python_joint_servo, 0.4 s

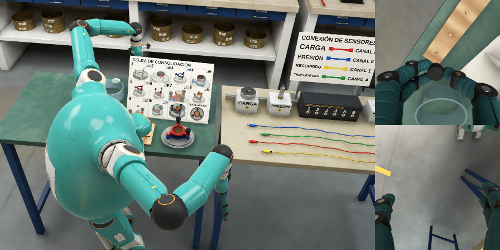R joints 65 110 -54 130 107 -81 -52, 297 -383 162, 0 0 -100, 0 100 0, 126, tips 0 -75 146, 12 74 147, -12 74 147. L joints 76 108 -87 87 -71 74 -90, 345 611 112, 0 0 -100, 11 -99 0, 17, tips 0 17 145, 12 -17 147, -12 -17 146. Torso joints 486. Base. Camera -185 -1083 1260, 34 67 -66, 91 -42 4
right.servo_j([1.127, 1.924, -0.947, 2.264, 1.867, -1.414, -0.902])
right.gripper.move(0.126)
right.move_thumb(0.000, -0.075, 0.146)
right.move_index(0.012, 0.074, 0.147)
right.move_middle(-0.012, 0.074, 0.147)
left.servo_j([1.335, 1.880, -1.521, 1.519, -1.245, 1.285, -1.579])
left.gripper.move(0.017)
left.move_thumb(0.000, 0.017, 0.145)
left.move_index(0.012, -0.017, 0.147)
left.move_middle(-0.012, -0.017, 0.146)
torso.move(0.486)
base.move(0.000, 0.000, 0.000)

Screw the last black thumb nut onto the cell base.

left.servo_j([1.425, 1.915, -1.394, 1.479, -1.256, 1.520, -1.393])
left.gripper.move(0.002)
left.move_thumb(0.000, 0.009, 0.143)
left.move_index(0.012, -0.011, 0.145)
left.move_middle(-0.012, -0.012, 0.145)
